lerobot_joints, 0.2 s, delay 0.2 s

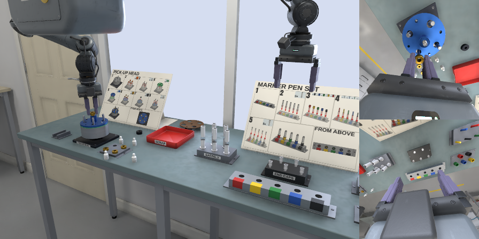R joints -45 121 17 102 -55 15 123, 434 -483 316, 0 0 -100, 0 -100 0, 94. L joints 36 70 -79 130 -67 -39 23, 225 293 150, 0 0 -100, 89 -46 0, 22. Torso joints 656. Base. Camera -445 -729 496, 74 59 -32, 62 -79 -2
{"right_j1.pos": -44.5, "right_j2.pos": 120.7, "right_j3.pos": 17.5, "right_j4.pos": 101.6, "right_j5.pos": -55.4, "right_j6.pos": 15.1, "right_j7.pos": 122.9, "right_grip.pos": 100, "left_j1.pos": 36.3, "left_j2.pos": 69.8, "left_j3.pos": -79.2, "left_j4.pos": 130.4, "left_j5.pos": -67.3, "left_j6.pos": -38.6, "left_j7.pos": 23.2, "left_grip.pos": 24, "t1.pos": 655.9, "forward.pos": 0.0, "left.pos": 0.0, "turn_left.pos": 0.0}

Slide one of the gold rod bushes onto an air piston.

{"right_j1.pos": -44.5, "right_j2.pos": 120.7, "right_j3.pos": 17.5, "right_j4.pos": 101.6, "right_j5.pos": -55.4, "right_j6.pos": 15.0, "right_j7.pos": 122.9, "right_grip.pos": 100, "left_j1.pos": 35.9, "left_j2.pos": 69.6, "left_j3.pos": -79.4, "left_j4.pos": 130.2, "left_j5.pos": -66.8, "left_j6.pos": -39.0, "left_j7.pos": 22.9, "left_grip.pos": 0, "t1.pos": 655.9, "forward.pos": 0.2, "left.pos": 0.0, "turn_left.pos": 0.0}
